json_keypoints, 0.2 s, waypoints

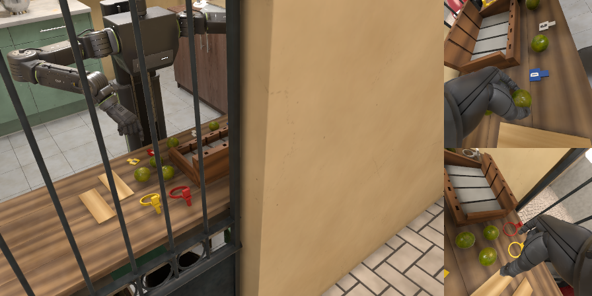R 515 -297 192, 0 1 -100, 87 49 0, 49, tips 13 -3 104, 12 81 105, 5 37 62, -8 34 55, -18 33 49. L 458 251 53, -21 16 -97, -48 85 24, 21, tips 12 -16 105, 13 -62 105, 5 -38 53, -8 -35 47, -18 -35 42. Base. Camera 1519 -639 841, -67 47 -57, 59 80 -3
{"right": {"points": [514.8, -297.5, 311.5, 484.7, -314.0, 191.4, 544.9, -279.8, 191.6], "thumb": [12.7, -3.0, 104.4], "index": [12.4, 80.9, 105.3], "middle": [5.4, 37.0, 62.3], "ring": [-8.4, 33.7, 55.1], "little": [-18.4, 33.5, 49.2]}, "left": {"points": [482.9, 232.0, 168.6, 447.8, 268.1, 57.8, 467.5, 233.2, 47.8], "thumb": [12.5, -16.0, 104.5], "index": [12.5, -62.3, 105.4], "middle": [5.4, -37.5, 53.1], "ring": [-8.0, -35.3, 47.1], "little": [-18.4, -35.4, 42.3]}, "base": [0.0, 0.0, 0.000]}

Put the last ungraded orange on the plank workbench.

{"right": {"points": [514.8, -297.8, 311.4, 484.6, -314.3, 191.3, 544.9, -280.1, 191.5], "thumb": [12.7, -3.4, 104.4], "index": [12.5, 80.6, 105.3], "middle": [5.4, 37.0, 62.2], "ring": [-8.4, 33.7, 55.2], "little": [-18.4, 33.6, 48.9]}, "left": {"points": [482.3, 236.9, 144.0, 449.8, 264.8, 31.2, 462.5, 242.7, 25.1], "thumb": [13.0, -28.5, 102.4], "index": [13.5, -49.5, 102.5], "middle": [5.4, -37.6, 53.1], "ring": [-8.1, -34.6, 47.9], "little": [-18.1, -35.4, 42.2]}, "base": [0.1, 0.1, 0.000]}
